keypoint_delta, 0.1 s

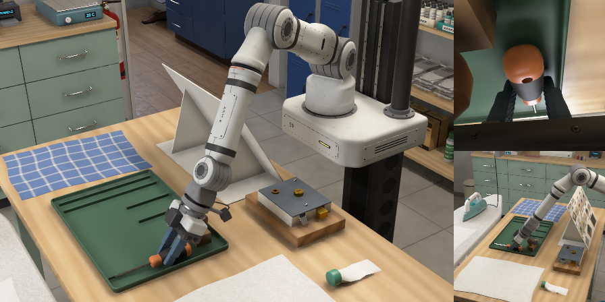R -161 912 1185, -51 82 -26, 45 0 -89, 32. Base. Camera 933, -1 47 88, 100 2 0

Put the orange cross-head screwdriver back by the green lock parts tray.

R500499500494501512506501487 B500500500
